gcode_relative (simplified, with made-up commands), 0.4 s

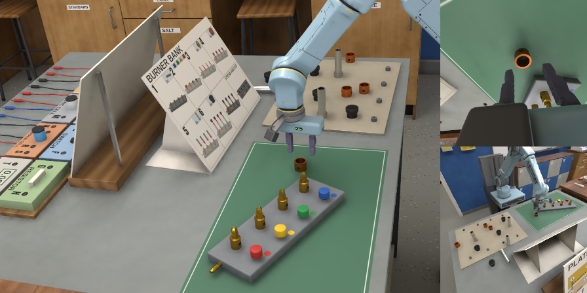R 553 72 62, 0 0 -100, -100 9 0, 44. Base. Camera 262 1320 860, 31 -80 -52, -95 -30 -11

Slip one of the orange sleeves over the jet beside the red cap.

G91 G1 X0.2 Y0.1 Z-9.2
